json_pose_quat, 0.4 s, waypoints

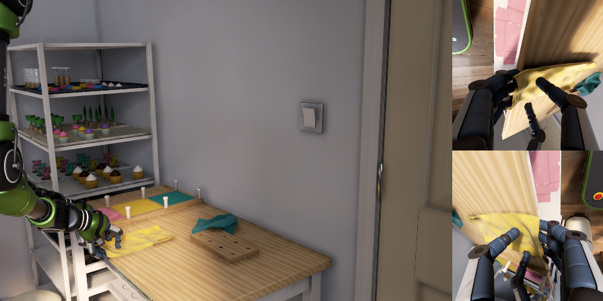R 345 -59 803, 48 23 -85, -88 18 -45, 25, tips 0 -22 145, 12 20 146, -12 20 146. L 347 13 800, 48 -23 -85, 88 17 45, 25, tips 0 22 145, 12 -20 146, -12 -20 146. Base. Camera -134 -1303 1383, 59 78 -21, 80 -60 -3
{"right": {"position": [0.345, -0.059, 0.803], "rotation": [0.265, -0.636, 0.721, -0.077], "gripper": 0.025, "thumb": [0.000, -0.022, 0.145], "index": [0.012, 0.020, 0.146], "middle": [-0.012, 0.020, 0.146]}, "left": {"position": [0.347, 0.013, 0.800], "rotation": [0.266, 0.640, 0.717, 0.078], "gripper": 0.025, "thumb": [0.000, 0.022, 0.145], "index": [0.012, -0.020, 0.146], "middle": [-0.012, -0.020, 0.146]}, "base": [0.000, 0.000, 0.000]}

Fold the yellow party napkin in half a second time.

{"right": {"position": [0.346, -0.061, 0.804], "middle": [-0.012, 0.019, 0.146]}, "left": {"position": [0.346, 0.014, 0.803], "gripper": 0.026}}
